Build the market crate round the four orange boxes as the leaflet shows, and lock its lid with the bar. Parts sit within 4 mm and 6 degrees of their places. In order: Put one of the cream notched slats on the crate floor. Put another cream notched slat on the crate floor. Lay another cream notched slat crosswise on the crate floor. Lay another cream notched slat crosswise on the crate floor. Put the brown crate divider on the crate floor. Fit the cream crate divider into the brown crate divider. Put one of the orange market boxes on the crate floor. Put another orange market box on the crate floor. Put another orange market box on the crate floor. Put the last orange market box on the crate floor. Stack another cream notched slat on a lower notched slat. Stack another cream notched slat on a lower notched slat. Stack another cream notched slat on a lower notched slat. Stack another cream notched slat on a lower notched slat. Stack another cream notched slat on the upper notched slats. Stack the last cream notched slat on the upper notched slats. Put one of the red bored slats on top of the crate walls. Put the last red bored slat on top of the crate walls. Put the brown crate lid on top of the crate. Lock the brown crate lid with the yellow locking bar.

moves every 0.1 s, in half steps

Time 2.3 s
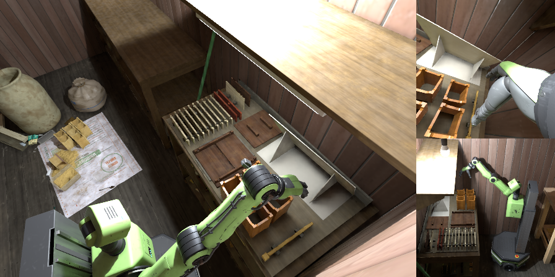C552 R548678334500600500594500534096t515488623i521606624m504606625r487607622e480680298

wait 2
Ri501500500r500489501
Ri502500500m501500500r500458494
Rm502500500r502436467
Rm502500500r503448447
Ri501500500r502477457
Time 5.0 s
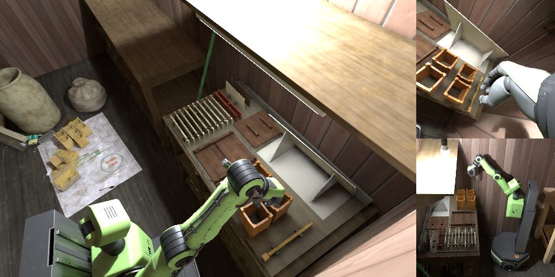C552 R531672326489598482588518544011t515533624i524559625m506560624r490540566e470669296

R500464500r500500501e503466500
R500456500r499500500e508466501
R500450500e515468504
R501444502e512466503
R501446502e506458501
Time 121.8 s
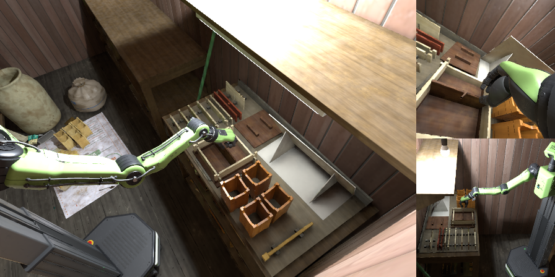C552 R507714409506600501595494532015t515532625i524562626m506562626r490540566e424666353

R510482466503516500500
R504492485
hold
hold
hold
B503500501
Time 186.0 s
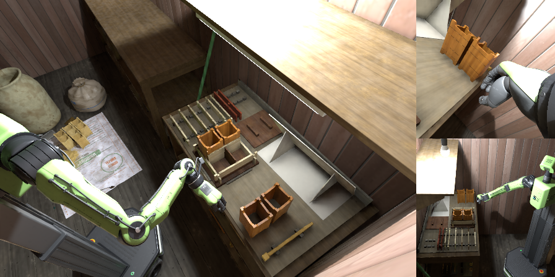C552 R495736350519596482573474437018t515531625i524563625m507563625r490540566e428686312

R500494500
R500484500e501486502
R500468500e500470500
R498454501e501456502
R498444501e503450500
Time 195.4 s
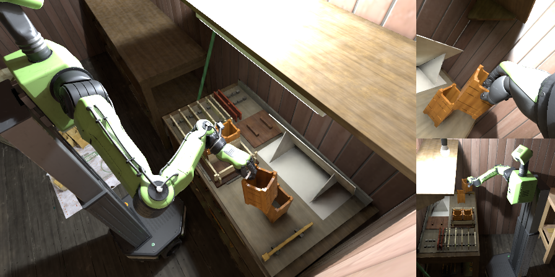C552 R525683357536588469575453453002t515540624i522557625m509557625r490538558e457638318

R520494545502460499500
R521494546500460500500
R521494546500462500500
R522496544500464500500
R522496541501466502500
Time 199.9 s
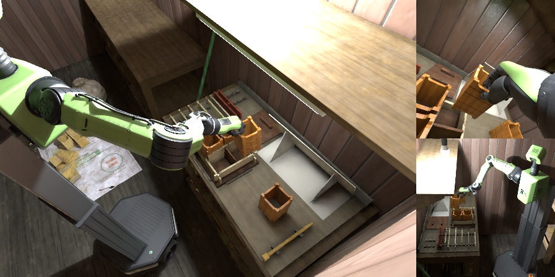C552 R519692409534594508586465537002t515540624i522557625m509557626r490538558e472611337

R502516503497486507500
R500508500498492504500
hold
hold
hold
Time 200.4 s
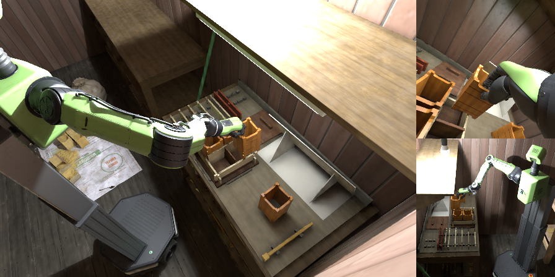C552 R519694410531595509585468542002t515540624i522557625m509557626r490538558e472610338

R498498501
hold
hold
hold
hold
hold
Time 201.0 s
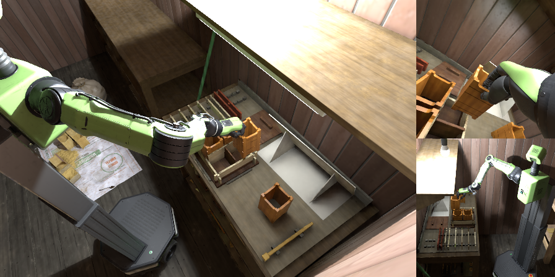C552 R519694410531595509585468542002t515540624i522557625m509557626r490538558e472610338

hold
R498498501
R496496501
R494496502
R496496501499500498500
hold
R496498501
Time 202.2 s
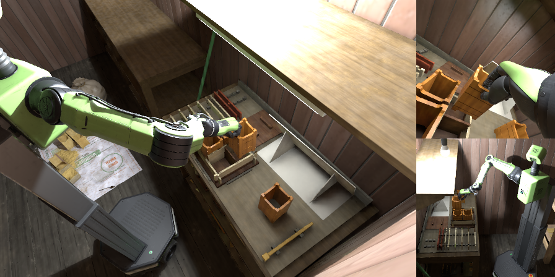C552 R514696411528595510585470543002t515540624i522557625m509557626r490538558e472610338

R499518496505496504500
R501516494504496502500
R494510499
R490508503
R486506505503500500500
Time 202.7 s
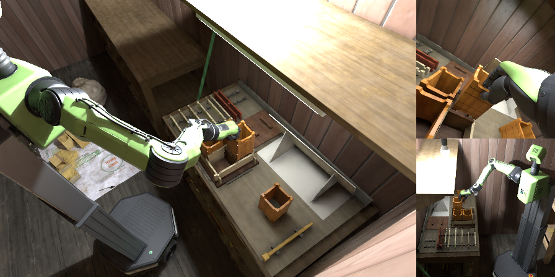C552 R513699410526596512585471545002t515540624i522557625m509557626r490538558e467620331

R491506504
R496508501502498499500
R499514498
R499520498
R500524500502500499500
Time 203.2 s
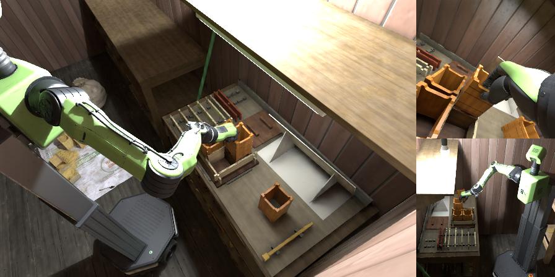C552 R512703410526596513584471545002t515540624i522557625m509557626r490538558e463629328

R500526503
R500528503
R500528503
R502532503
R502534503
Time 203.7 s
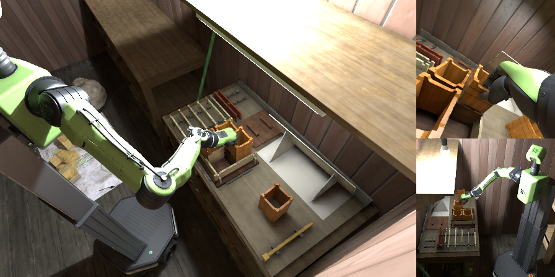C552 R512711410525596514585471545002t515540624i522557625m509557626r490538558e455644327

R502538503500500500500
R501536502
R501530502
R501520502502500499500
R501510502
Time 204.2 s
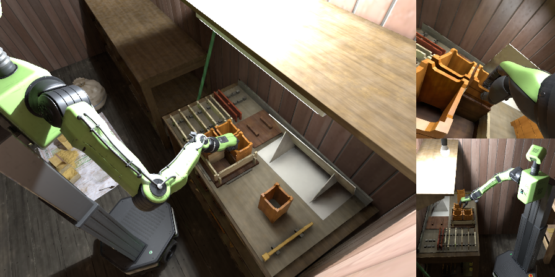C552 R512720410524596513585472545002t515540624i522557625m509557626r490538558e449655329

R501502502502500499500
hold
R500498500
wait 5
R502498499
hold
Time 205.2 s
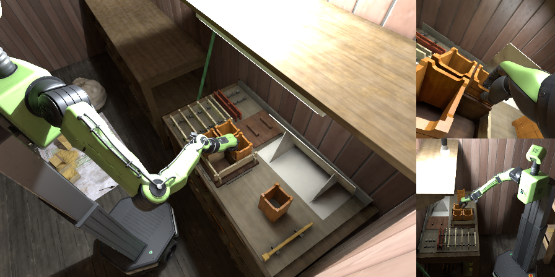C552 R512720410524596514585472545002t515540624i522557625m509557626r490538558e449655329

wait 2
R500500500500500500500t502516494i499492497m498492496
Rt500499500i500499500m500499500
Rt500498500i500502500m500501500
Rt500497500i500503500m500502500
Rt500497500i499504500m500504500
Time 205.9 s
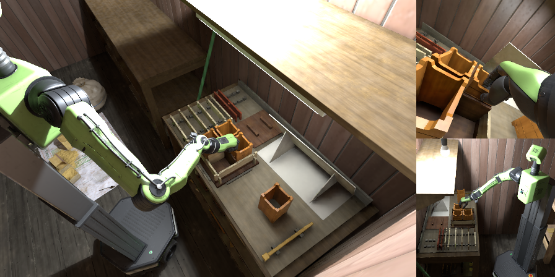C552 R512720410524596514585472545008t514537624i522559626m509560626r490538558e449655329

Rt500493500i500505500m500506499r500501502
Ri501503500m499504499r500501504
Rm498502500r500501505
Rm498499500r500501505
Ri501500500r500502504
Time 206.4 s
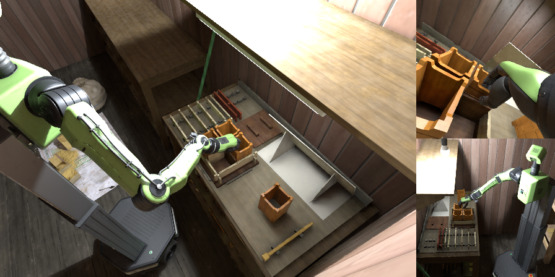C552 R512720410524596514585472545018t514530624i523563626m507564625r490539564e449655329

Rm499499500
hold
hold
R500478500
R502458499500500497500
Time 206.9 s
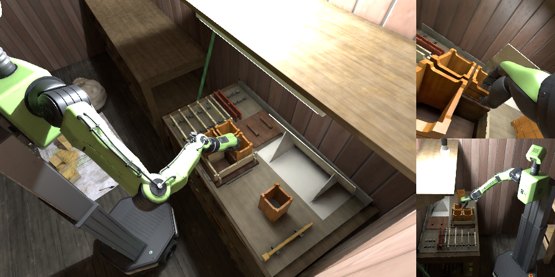C552 R513717410525596514585472545018t514530624i524563626m506563625r490540566e450654329

R505442496500504497500
R507444490500512497500
R516458478499522498500
R527478466498532497500
R532492459498538497500
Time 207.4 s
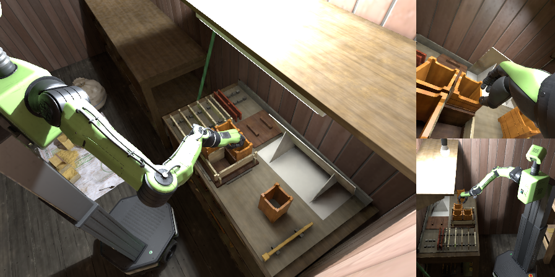C552 R517707404529595508591470530018t514530624i524563626m506563625r490540566e458641327

R534498458498540497500
R534502458498538497500
R535502460498538497500
R535502457498538497500
R535502457499540498500
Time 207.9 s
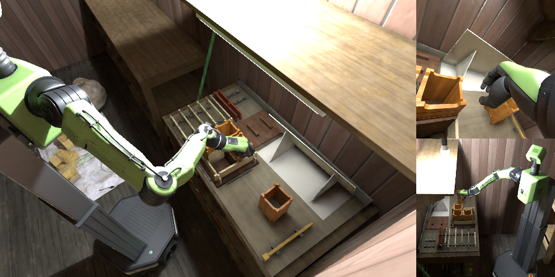C552 R526708393532595497595468498018t514530624i524563626m506563625r490540566e456647330

R534500455499540498500
R533502456499540498500
R534500455499538498500
R533502454497538500500
R533502454498538501500
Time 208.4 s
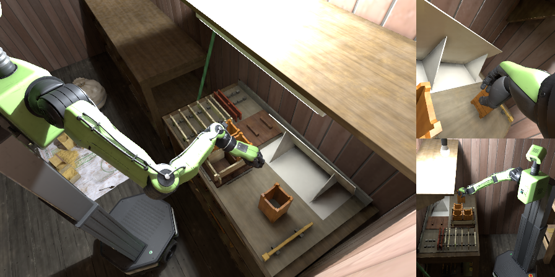C552 R535709381528595485588468465018t514530624i524563626m506563625r490540566e456654337

R530502453500538500500
R532500452500538500500
R531502450501538502500
R531504450501538502500
R528504450502538503500
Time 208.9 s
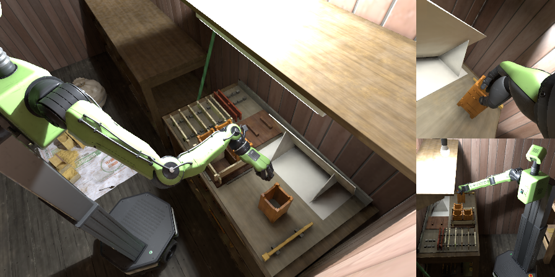C552 R543710368520595478572470437018t514530624i524563626m506563625r490540566e458657346

R526508451502536503500
R523512454505532504500
R517516463507526503500
R509520471506518501500
R504514485503510500500
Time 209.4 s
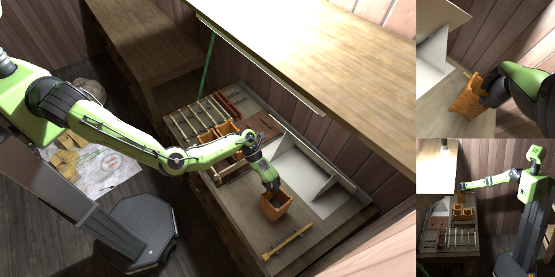C552 R547715359512597479556476421018t514530624i524563626m506563625r490540566e462656356

hold
R500498500
hold
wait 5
R501502502500500500500
R502506503502500499500
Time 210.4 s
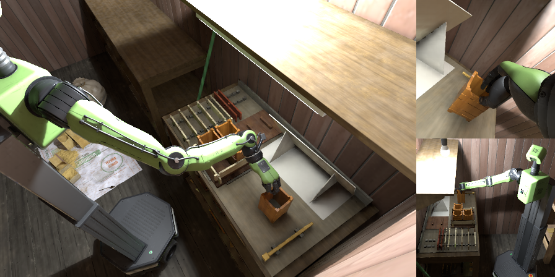C552 R547715359512597479555476420018t514530624i524563626m506563625r490540566e462656356

R500516503504498499500
R498524501504498499500
R499530498504498499500
R502530499506498498500
R500526500
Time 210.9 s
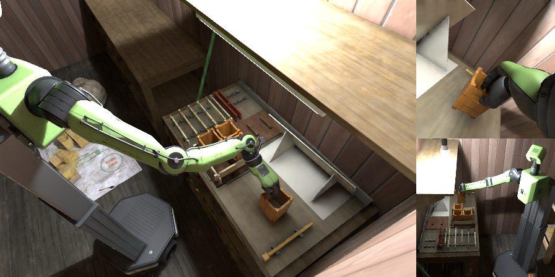C552 R548721359513598483557479420018t514530624i524563626m506563625r490540566e461658358

R498518501503498498500
R498510501502500499500
R500504500500500500500
hold
hold
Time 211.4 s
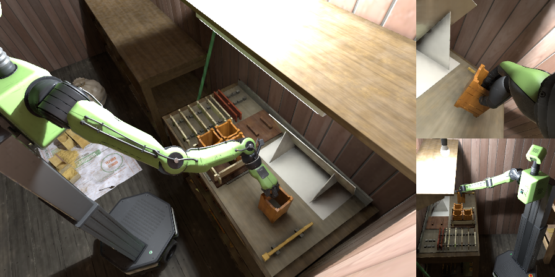C552 R548724359513598485557480420018t514530624i524563626m506563625r490540566e461659358

hold
Rt501504500i500494500m500495500
hold
Rt500504501i500494500m500494500
Rt500504500i500493499m500494499
Rt500504500i500494500m500494500
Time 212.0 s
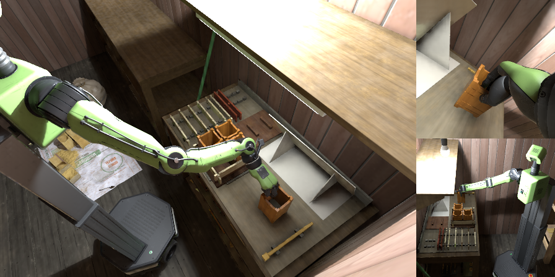C552 R548724359514598485557480420007t515535625i524556626m506557626r490540566e461659358

Rt500504500i500499500m500497500
Rt501513496i498495498m499496498r500500499
R498500501t503524490i497489494m499491494r500500497
Rt504531485i496484492m499486491
Rr500500497
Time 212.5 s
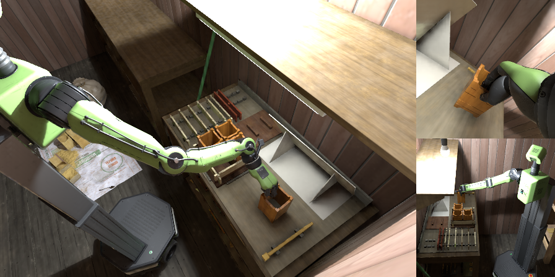C552 R548724359513598485557480420003t515538624i524555625m507555625r490540563e461659358

Ri496483493m498485492r500500497
hold
Rr500500497
hold
Rm496485492r500501497
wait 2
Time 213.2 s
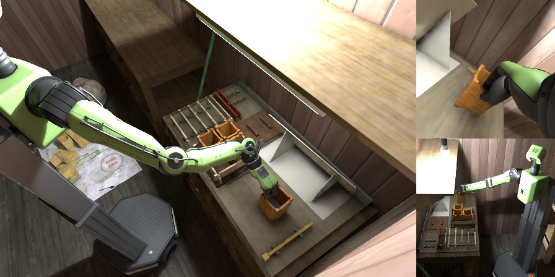C552 R548724359513598485557480420002t515538624i521555626m509555625r490541557e461659358

Rr500501498
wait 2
Rm496486493r500497502
Rr500497502
Rr500497502
Rr500498501
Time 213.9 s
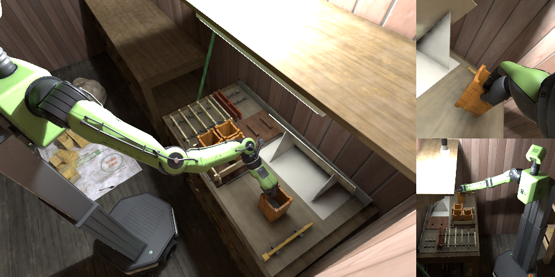C552 R548724359513598485557480420002t514538624i520555626m505555625r490539558e461659358

hold
hold
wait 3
R498478501496500498500
R498456501492500499500
R497434507488500497500
